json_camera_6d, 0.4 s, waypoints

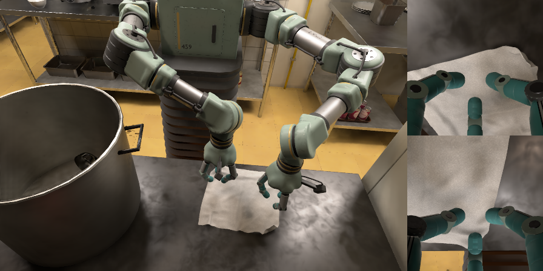R 43 124 779, -3 72 69, -81 -42 40, 28, tips 0 -22 146, 19 11 146, -19 11 146. L 206 181 731, -3 71 70, 0 70 -71, 29, tips 0 23 146, 20 -11 146, -19 -11 146. Camera 693, 3 -72 -70
{"right": {"position": [0.043, 0.124, 0.779], "rotation": [-0.579, 0.554, -0.598, -0.815, -0.417, 0.403], "gripper": 0.028, "thumb": [0.000, -0.022, 0.146], "index": [0.019, 0.011, 0.146], "middle": [-0.019, 0.011, 0.146]}, "left": {"position": [0.206, 0.181, 0.731], "rotation": [1.000, 0.017, 0.021, 0.003, 0.701, -0.713], "gripper": 0.029, "thumb": [0.000, 0.023, 0.146], "index": [0.020, -0.011, 0.146], "middle": [-0.019, -0.011, 0.146]}}

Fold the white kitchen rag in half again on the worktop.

{"right": {"position": [0.048, 0.099, 0.801], "rotation": [-0.571, 0.558, -0.601, -0.820, -0.412, 0.396], "gripper": 0.029, "thumb": [0.000, -0.022, 0.146], "index": [0.019, 0.012, 0.146], "middle": [-0.019, 0.011, 0.147]}, "left": {"position": [0.199, 0.206, 0.704], "rotation": [0.945, 0.245, -0.216, -0.326, 0.654, -0.682], "gripper": 0.030, "thumb": [0.000, 0.023, 0.146], "index": [0.020, -0.011, 0.146], "middle": [-0.020, -0.011, 0.147]}}
